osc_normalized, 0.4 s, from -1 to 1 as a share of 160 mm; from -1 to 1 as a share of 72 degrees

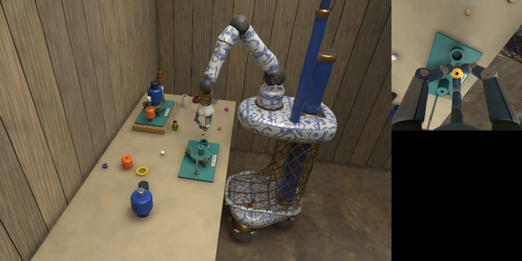R 405 174 140, 0 -1 -100, -99 13 0, 19, tips 0 -16 146, 15 8 146, -16 9 146. Base. Camera 293 1491 1042, 10 -81 -57, -99 -14 3

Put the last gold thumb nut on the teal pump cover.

[-0.178, 0.304, -0.056, -0.001, 0.001, 0.446, 0.94, 0.000, 0.000, 0.000, 0.000, 0.000, 0.000, 0.000, 0.000, 0.000, 0.000, 0.000, 0.000]
